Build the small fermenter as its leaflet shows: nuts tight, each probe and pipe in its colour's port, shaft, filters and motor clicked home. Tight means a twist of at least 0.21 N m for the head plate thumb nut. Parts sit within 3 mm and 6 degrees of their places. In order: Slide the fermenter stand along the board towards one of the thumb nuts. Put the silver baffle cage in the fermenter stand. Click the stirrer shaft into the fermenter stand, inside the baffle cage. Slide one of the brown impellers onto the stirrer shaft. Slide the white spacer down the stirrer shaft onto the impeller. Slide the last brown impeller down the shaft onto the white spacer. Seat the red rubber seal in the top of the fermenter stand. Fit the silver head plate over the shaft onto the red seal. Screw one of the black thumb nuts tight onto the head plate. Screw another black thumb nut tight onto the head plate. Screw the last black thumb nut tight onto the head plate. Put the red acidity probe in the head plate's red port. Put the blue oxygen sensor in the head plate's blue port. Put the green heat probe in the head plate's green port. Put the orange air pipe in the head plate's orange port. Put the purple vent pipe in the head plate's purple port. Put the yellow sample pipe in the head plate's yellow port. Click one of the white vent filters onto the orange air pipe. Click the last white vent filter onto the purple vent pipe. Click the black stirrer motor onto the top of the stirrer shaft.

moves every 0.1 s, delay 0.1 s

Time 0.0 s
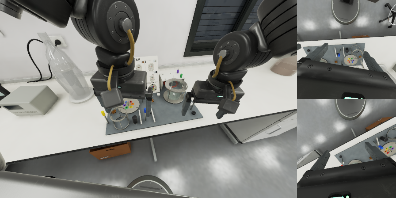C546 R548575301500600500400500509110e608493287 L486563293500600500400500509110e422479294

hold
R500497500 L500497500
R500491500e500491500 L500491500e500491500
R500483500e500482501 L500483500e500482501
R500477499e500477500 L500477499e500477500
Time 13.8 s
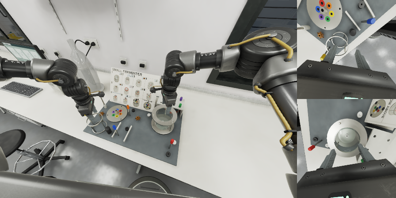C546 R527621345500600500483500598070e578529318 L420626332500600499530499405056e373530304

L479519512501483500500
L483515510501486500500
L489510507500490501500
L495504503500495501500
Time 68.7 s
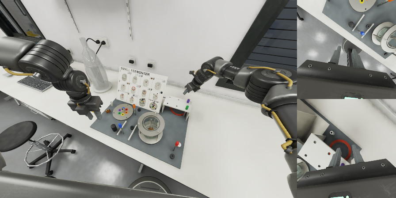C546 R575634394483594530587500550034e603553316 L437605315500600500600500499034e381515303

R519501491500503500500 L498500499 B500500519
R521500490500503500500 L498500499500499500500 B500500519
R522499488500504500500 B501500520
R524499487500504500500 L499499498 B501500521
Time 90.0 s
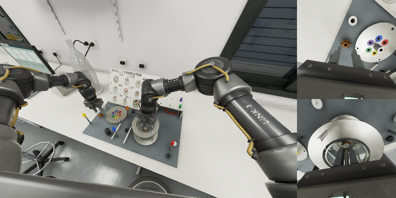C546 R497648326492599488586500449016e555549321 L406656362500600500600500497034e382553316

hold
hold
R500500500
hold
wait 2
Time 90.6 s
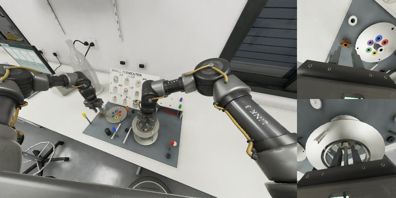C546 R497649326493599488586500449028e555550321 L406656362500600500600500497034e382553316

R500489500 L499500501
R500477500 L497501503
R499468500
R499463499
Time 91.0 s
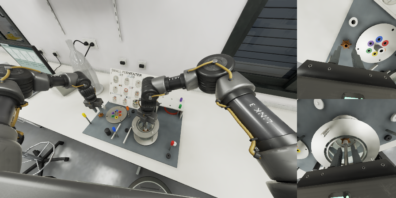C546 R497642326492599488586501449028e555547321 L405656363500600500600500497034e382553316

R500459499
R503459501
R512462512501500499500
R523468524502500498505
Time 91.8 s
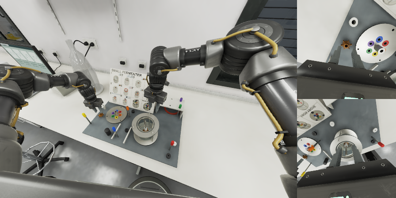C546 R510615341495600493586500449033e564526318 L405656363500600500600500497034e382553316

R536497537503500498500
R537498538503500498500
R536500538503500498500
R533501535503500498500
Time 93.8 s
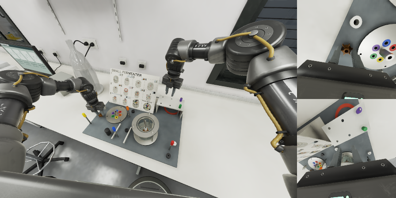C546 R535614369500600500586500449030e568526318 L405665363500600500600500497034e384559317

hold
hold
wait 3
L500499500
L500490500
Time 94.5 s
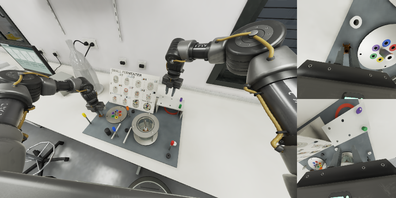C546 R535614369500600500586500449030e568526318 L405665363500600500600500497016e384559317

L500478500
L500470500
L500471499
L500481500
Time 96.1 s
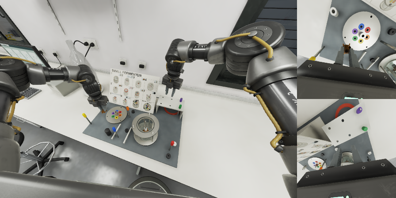C546 R535615369500600500586500449030e568527318 L422642356500600500599500488016e385544317

L545470482499507500500
L544471482499507500500e525478509
L545471482499507500500e529477509
L547474480499506500500e530480509
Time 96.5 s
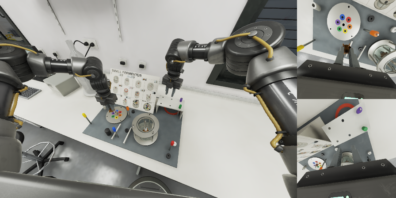C546 R535615369500600500586500449030e569527318 L442629348500600500598500478016e394535321

L548478479500506500500e532483509
L550483479500507500500
L550487480500507500500
L552493479499507499500
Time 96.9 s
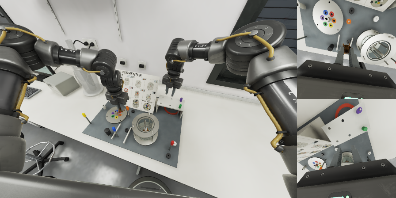C546 R535614369500600500586500449030e568526318 L462619340499600501595501469016e408527325

L554497478499507499500
L553501479500507500500e551498507
L550503481500506500500e550499504
L538507486500505500500
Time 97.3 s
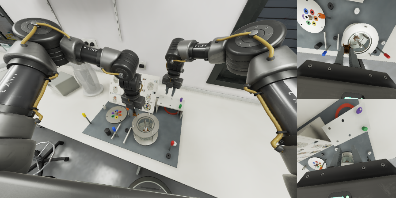C546 R535614369500600500586500449030e568526318 L485617331499600500591501459016e429526329

L524510490500504499500
L510507496
L501503499500501499500
hold
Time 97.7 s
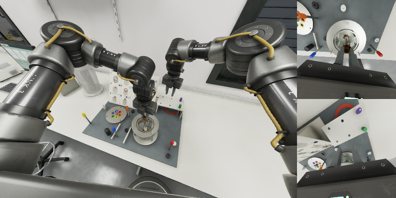C546 R535614369500600500586500449030e568526318 L496620327500600500589500454016e440528330

hold
L501499499
hold
hold
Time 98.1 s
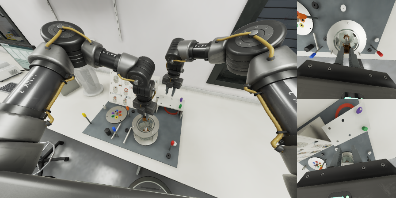C546 R535614369500600500586500449030e568526318 L496620327500600500589500454016e440528330

hold
hold
hold
L500500500
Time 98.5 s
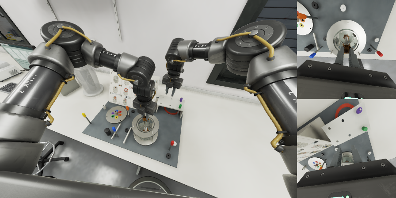C546 R535614369500600500586500449030e568526318 L497620327500600500589500454016e440528330

hold
L499500500
hold
hold
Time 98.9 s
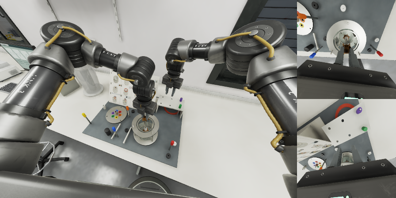C546 R535614369500600500586500449030e568526318 L496620327500600500589500454016e440528330

hold
L501504499
L501507499
L500508499
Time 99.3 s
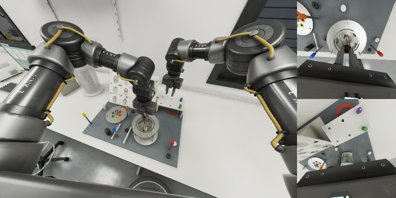C546 R535614369500600500586500449030e568526318 L496621327500600500589500454016e440528330

L500507500
L500507500
L500506500
hold
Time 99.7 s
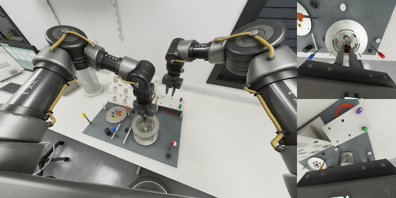C546 R535614369500600500586500449030e568526318 L496624327500600500589500454016e441531331

hold
hold
hold
hold
L500509500
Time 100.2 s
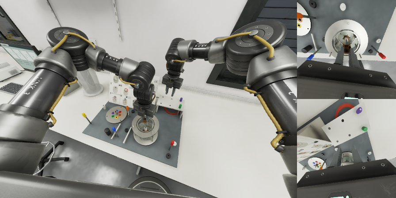C546 R535614369500600500586500449030e568526318 L496625327500600500589500454016e441531331

L500519501
L500527501
L501530501
L501530501
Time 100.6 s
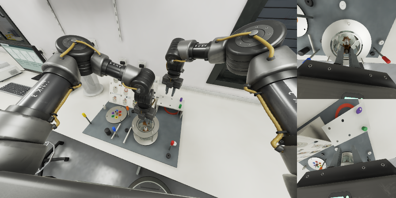C546 R535614369500600500586500449030e568526318 L496634327500600500589500454016e442537332

L500528501
L500520501
L500513500500500500514
L500506500500500500512
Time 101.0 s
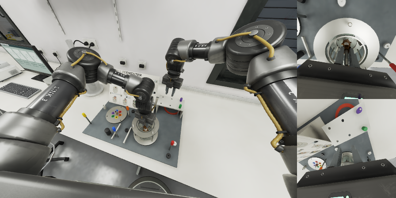C546 R535614369500600500586500449030e568526318 L496644327500600500589500454016e443546333

hold
L500501500
hold
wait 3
L500490500e500489499
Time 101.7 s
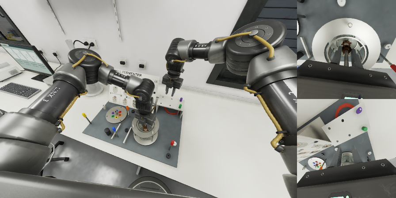C546 R535614369500600500586500449030e568526318 L496645327500600500589500454028e443547334

L500479499
L500466499
R500500498501500500470 L499460499
R502500492503499498500 L493460503500501500500
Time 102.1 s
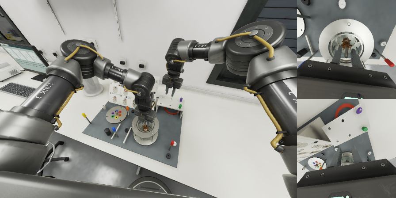C546 R535614369500600500586500449030e568526318 L496637327500600500589500454028e442540332

R505500486507498496500 L485465508500502500516
R508500478511497494500e522483493 L472478517500503500500
R510502473514496492500 L461491525500503500500
R509508475516495491500 L454498528500503500500
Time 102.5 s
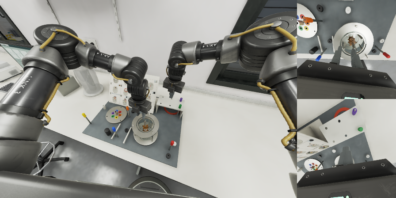C546 R538615362507599512588500452000e575523316 L487622332500600500587500451036e433530330

R507516483516495491500 L453500528500503501500e461498494
R505524490516495491500 L454500529500503501500e464496492
R504530494517495492500 L454501530500503500500e465498491
R503533498517495492500 L456503530500504500500
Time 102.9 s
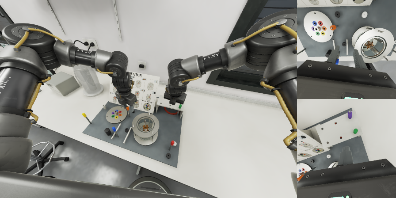C546 R541623355517591537591500458000e577521316 L468622344500600500585500447044e416529328

R502535500517495492500 L458506530500504500500
R501535501517495493500 L460513528500504500500
R502536502517495493500 L461522525500504501500
R503539507517495494500 L465532522501504501500
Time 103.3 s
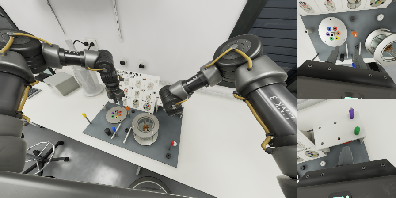C546 R542638355522577560594500465000e566534320 L450626356500600499581499442044e405531325

R504539512516496495500e480557504 L472538519501503500500
R505533515512497496500e495551502 L478545515501503500500
R506523515e507532500 L483546511501503500500
R505511510502500499500e509516500 L489538507500503500500
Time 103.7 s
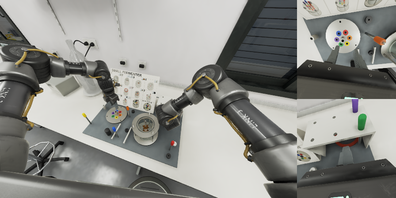C546 R543652360523562575596500470000e558555322 L438643363500600500578500438044e401541325

R502503503e503505500 L494524505
Re499501499 L498511502501501500500
hold
hold
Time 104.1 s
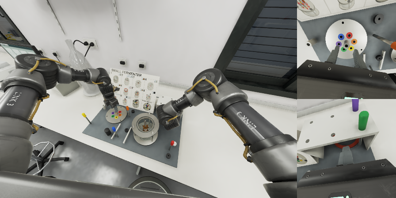C546 R544654362523562575595500470000e559559322 L435652365500600500577500436044e402549326

L500500500
R501501501
R503506507e511508500 L500500500
R505512515e520516499
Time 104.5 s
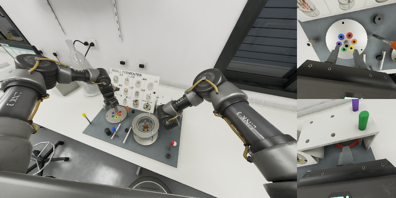C546 R544655362523562575595500470000e559559322 L435652365500600500577500436044e401549326

R508517520e526520499
R509519523e527521498
R508519522e523520497
R507517520e516516497
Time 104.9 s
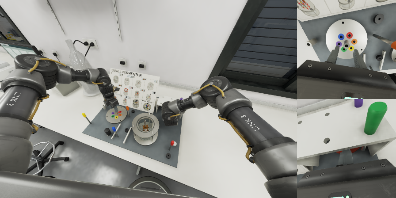C546 R547662371524562575595500470000e568567321 L435652365500600500577500436044e401549326

R504514512e510513497
R502511504e508512497
R499507495497499501500e509506498
R497503490494499502500e511501499
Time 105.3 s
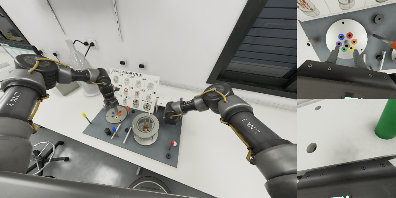C546 R549667375524562575595500470000e574574320 L435652365500600500577500436044e401549326

R496502486492500503500e512500499
R494501484492500503500e511500499
R493501484491500503500
R494502484491500503500
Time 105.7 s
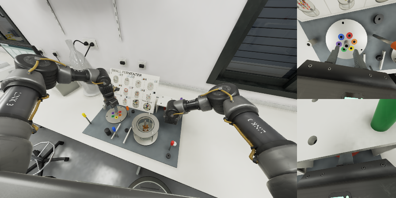C546 R547668370521571568595500470000e578574320 L435652365500600500577500436044e401549326

R494502485491500503500
R494502484491500503500
R494502484491500503500
R495502483490500503500
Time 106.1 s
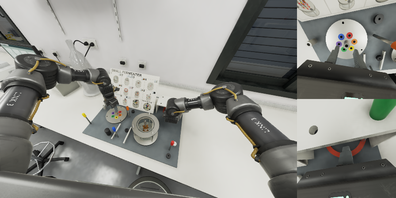C546 R545668365518578560595500470000e580572320 L435653365500600500577500436044e401549326

R495502482490500503500
R494502482490500503500
R494502482491500503500
R495502482490499503500
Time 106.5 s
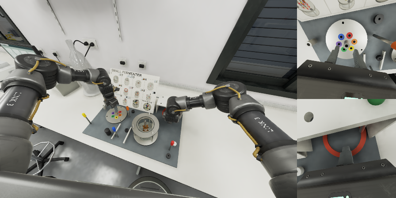C546 R543668357515586548595500470000e582571320 L435653365500600500577500436044e401549326

R495502483490500503500
R495502484490500503500
R494502483490500504500
R495501482490500503500
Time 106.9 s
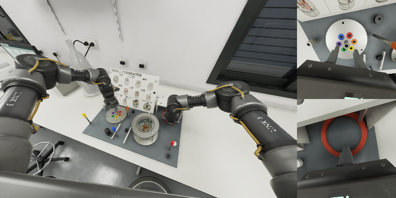C546 R541669352512592538596500470000e583570319 L435653365500600500577500436044e401549326

R494501481491500503500
R494501481492500503500
R494501480494500502500
R495500481
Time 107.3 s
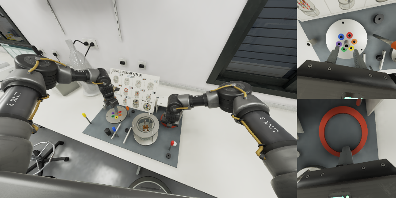C546 R539669343507597525596500470000e585570319 L435652365500600500577500436044e401549326

R497496489e499496501
R499490498e499489502
R501485502e498482503
R501485501e499484502
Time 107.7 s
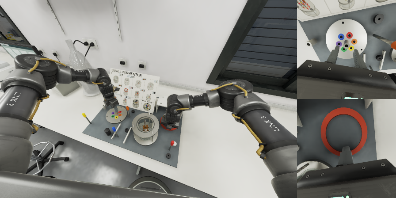C546 R537666340507597523596500470000e585569320 L435652365500600500577500436044e401549326

R500491501e500491501
R500497501
hold
hold
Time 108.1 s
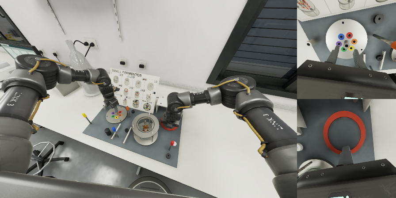C546 R538664340507597523596500470000e584565320 L435653365500600500577500436044e401549326

R505498501498502501530
R511495501495505502500
R519493502493508503500
R524492502491511504500
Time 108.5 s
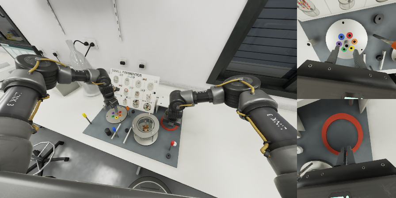C546 R541662340506598518594500466013e587564320 L435653365500600500577500436044e402549326

R526491502490512505500
R525491502490512505500
R521493502492509504500
R515495501495506503500
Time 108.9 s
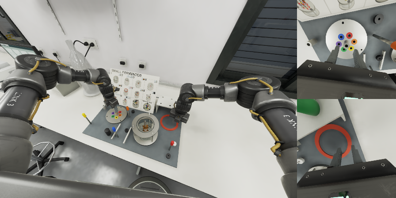C546 R550659341502600505588501452030e598562317 L435653365500600500577500436044e401549326

R507497500497503501500
R502499500499501500500
hold
hold
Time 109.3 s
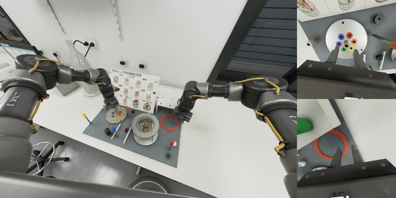C546 R554658342500600500585500447030e602561316 L435653365500600500577500436044e401549326

R500509500
R500519499
R501524499
R501523500
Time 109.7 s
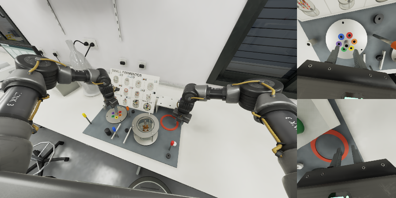C546 R554663342500600500585500447030e601564316 L435653365500600500577500436044e401549326

R501519500
R500513500
R500507500
hold
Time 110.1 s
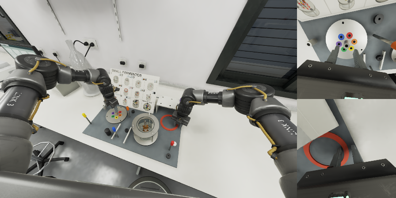C546 R554670342500600500585500447030e600569315 L435653365500600500577500436044e401549326

hold
R500501499500500500470
hold
hold
